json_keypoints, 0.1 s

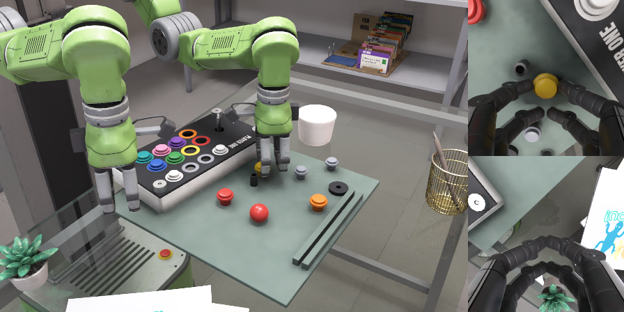R 462 -248 113, -3 -2 -100, 73 -68 -1, 0, tips 18 -5 147, 18 6 147, -18 6 146, -18 -5 146. L 554 65 33, 0 0 -100, -61 79 0, 27, tips 19 21 146, 18 -22 146, -18 -9 142, -18 9 142. Base. Camera 912 -600 551, -47 69 -55, 84 55 -2
{"right": {"points": [465.0, -245.6, 233.1, 454.4, -241.1, 113.3, 469.1, -254.7, 113.1], "thumb": [18.2, -4.6, 146.7], "index": [18.4, 6.1, 146.9], "middle": [-18.4, 5.9, 146.1], "ring": [-18.4, -5.0, 146.4]}, "left": {"points": [553.6, 64.9, 153.0, 539.1, 83.4, 33.0, 567.9, 46.2, 33.0], "thumb": [18.8, 21.2, 145.8], "index": [18.4, -21.9, 145.8], "middle": [-18.4, -9.0, 142.3], "ring": [-18.4, 9.0, 142.2]}, "base": [0.0, 0.0, 0.000]}

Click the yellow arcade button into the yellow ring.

{"right": {"points": [465.1, -245.5, 233.0, 454.6, -241.1, 113.1, 469.2, -254.7, 113.0], "thumb": [18.3, 5.5, 142.0], "index": [18.4, -8.4, 139.9], "middle": [-18.4, -6.4, 140.5], "ring": [-18.4, 8.7, 140.3]}, "left": {"points": [554.4, 66.1, 163.5, 544.4, 78.8, 43.5, 564.3, 53.1, 43.5], "thumb": [18.8, 11.7, 142.8], "index": [18.4, -9.0, 141.9], "middle": [-18.4, -8.8, 142.2], "ring": [-18.4, 8.9, 142.1]}}
